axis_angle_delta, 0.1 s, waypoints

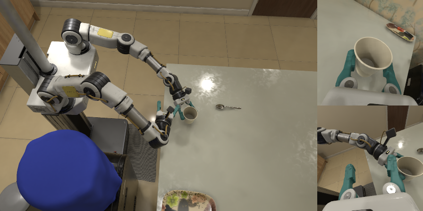R 574 -190 174, 17 95 -27, 98 -17 0, 72. L 679 -175 75, 51 -80 -32, -84 -55 3, 60. Camera 566 -697 1087, -3 48 -87, 100 7 0

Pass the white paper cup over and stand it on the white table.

right position: -0.1 0.1 -0.1; rotation: 0.44 -0.37 0.82 0.1
left position: 1.2 -1.8 -1.8; rotation: -0.06 -0.03 1.00 8.5; gripper: 6.0
